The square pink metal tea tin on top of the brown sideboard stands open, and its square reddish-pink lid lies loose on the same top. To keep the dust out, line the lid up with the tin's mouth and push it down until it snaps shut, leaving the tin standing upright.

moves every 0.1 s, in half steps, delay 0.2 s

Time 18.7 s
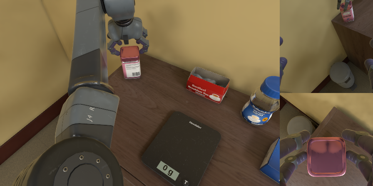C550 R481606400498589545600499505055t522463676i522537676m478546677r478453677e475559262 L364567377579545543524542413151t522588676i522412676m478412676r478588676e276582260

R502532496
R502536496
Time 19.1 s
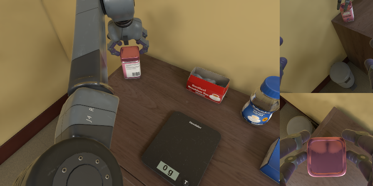C550 R481607400499589545600499505055t522463676i522537676m478547677r478453676e475559262 L364567377579545543524542413151t522588676i522412676m478412676r478588676e276582260

R502506503
hold
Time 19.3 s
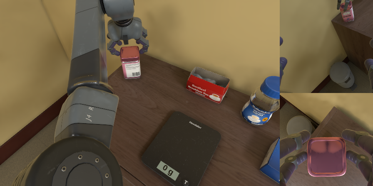C550 R481606400499589545600499505055t522463676i522537676m478547677r478453676e474559262 L364567377579545543524542413151t522588676i522412676m478412676r478588676e276582260

hold
hold
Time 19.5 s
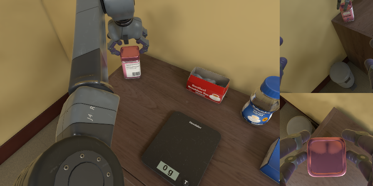C550 R481606400499589545600499505055t522463676i522537676m478547677r478453676e475559262 L365567378579545543524542412151t522588676i522412676m478412676r478588676e276582260

R501502502
hold
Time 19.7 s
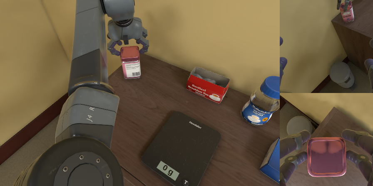C550 R481606400499589545600499505055t522463676i522537676m478547677r478453676e475559262 L365567377579545543524542412151t522588676i522412676m478412676r478588676e276582260

hold
hold
R500500500
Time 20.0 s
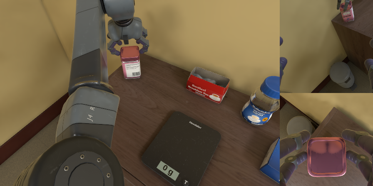C550 R481606400499589545600499505055t522463676i522537676m478547677r478453676e475559262 L365567378579545543524542412151t522588676i522412676m478412676r478588676e276582260

hold
hold
hold
